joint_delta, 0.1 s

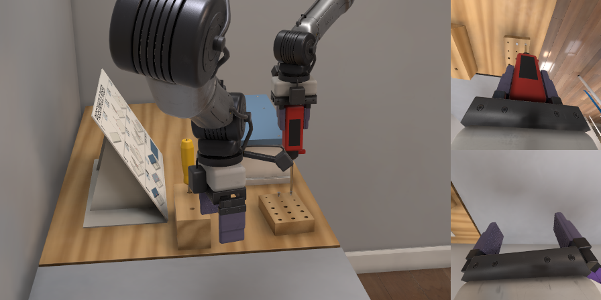R joints 11 61 -115 123 -12 -62 61, -21 -289 997, 0 0 -100, 72 -69 0, 94. L joints -25 51 -86 118 -23 -69 41, -112 221 993, -1 1 -100, 83 56 0, 42. Torso joints 773. Base. Camera 439 -1121 1477, -45 82 -36, 88 47 -1

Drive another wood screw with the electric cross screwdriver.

R500500500500500500500500 L496504499511497493498490 B500500500
